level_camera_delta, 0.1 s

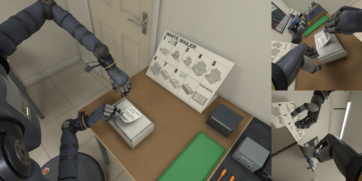R -69 649 429, 95 31 -6, 30 -84 45, 2, tips 15 34 124, 16 59 126, 7 44 74, -10 40 66, -22 39 60. L -79 652 569, 2 100 -2, -78 3 63, 30, tips 15 -24 124, 21 -69 125, 4 -69 125, -12 -70 122, -27 -72 109. Base. Camera 1569, 1 75 67, 100 -1 0

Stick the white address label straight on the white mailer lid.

R499509499500500500500t500500500i500500500m500500500r500500500l500500500 L500500500t500500500i500500500m500501500r500499500l500500500 B500500500
